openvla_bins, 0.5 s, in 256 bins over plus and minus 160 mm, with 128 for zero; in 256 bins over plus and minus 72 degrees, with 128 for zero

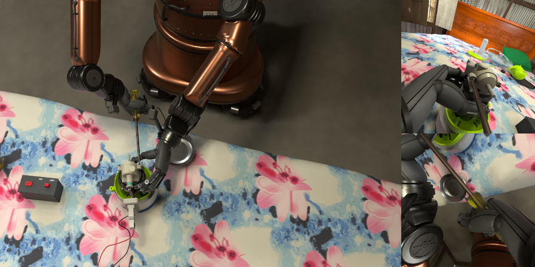R -122 -75 1284, 97 0 25, -22 47 86, 0, tips 29 46 96, 17 34 55, 5 33 55, -7 29 51. L -170 109 1216, -87 46 14, -37 -83 42, 56, tips 13 -4 105, 18 -72 106, 3 -72 105, -11 -75 102. Camera 1273, 1 -45 -89

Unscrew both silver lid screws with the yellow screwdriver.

121 136 141 124 96 143 0 128 128 128 128 128 128 128 128 128 128 128 128 128 128 128 128 128 128 129 128 128 128 128 128 128 128 128 128 128 128 128
